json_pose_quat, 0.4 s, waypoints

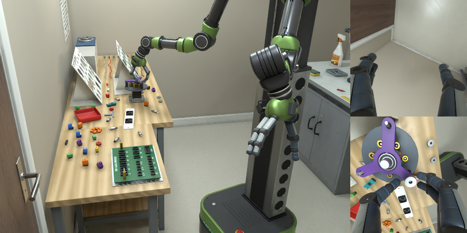R 425 -607 951, -6 4 -100, -87 49 7, 34, tips 0 -26 145, 12 25 146, -12 25 146. L 532 686 1184, 33 34 -88, -94 6 -33, 126, tips 0 75 145, 12 -74 147, -12 -74 147. Base. Camera 1101 1258 1654, -40 -81 -43, -90 44 1
{"right": {"position": [0.425, -0.607, 0.951], "rotation": [0.017, 0.503, -0.864, -0.031], "gripper": 0.034, "thumb": [0.000, -0.026, 0.145], "index": [0.012, 0.025, 0.146], "middle": [-0.012, 0.025, 0.146]}, "left": {"position": [0.532, 0.686, 1.184], "rotation": [0.247, -0.684, 0.686, 0.004], "gripper": 0.126, "thumb": [0.000, 0.075, 0.145], "index": [0.012, -0.074, 0.147], "middle": [-0.012, -0.074, 0.147]}, "base": [0.000, 0.000, 0.000]}

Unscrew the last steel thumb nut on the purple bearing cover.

{"right": {"position": [0.425, -0.608, 0.950], "rotation": [0.015, 0.473, -0.880, -0.032], "gripper": 0.032, "thumb": [0.000, -0.024, 0.145], "index": [0.012, 0.023, 0.146], "middle": [-0.012, 0.023, 0.146]}, "left": {"rotation": [0.247, -0.685, 0.686, 0.003]}}
